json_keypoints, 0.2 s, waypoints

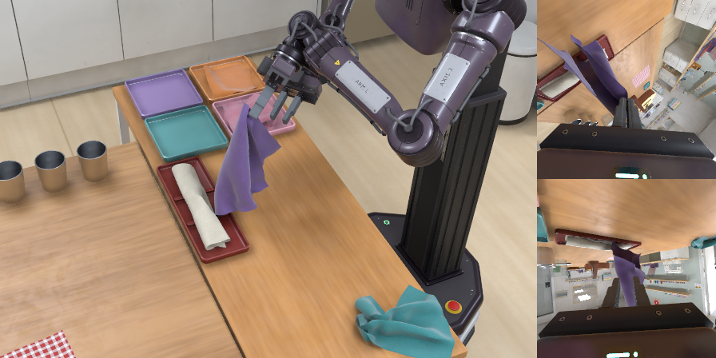R 371 -80 155, 74 57 -34, -61 79 0, 22. L 495 46 290, 72 33 -62, 25 70 67, 2. Base. Camera 1067 1300 1339, -33 -67 -67, -91 42 3
{"right": {"points": [281.6, -148.9, 195.5, 383.8, -96.8, 154.5, 357.9, -63.2, 154.5]}, "left": {"points": [409.2, 6.9, 364.0, 497.9, 54.1, 297.6, 492.3, 38.7, 282.8]}, "base": [0.0, 0.0, 0.000]}

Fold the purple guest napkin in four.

{"right": {"points": [281.5, -148.7, 195.5, 383.8, -96.6, 154.5, 357.9, -63.0, 154.5]}, "left": {"points": [409.8, 7.4, 365.1, 498.8, 54.4, 298.8, 492.8, 38.1, 283.2]}}
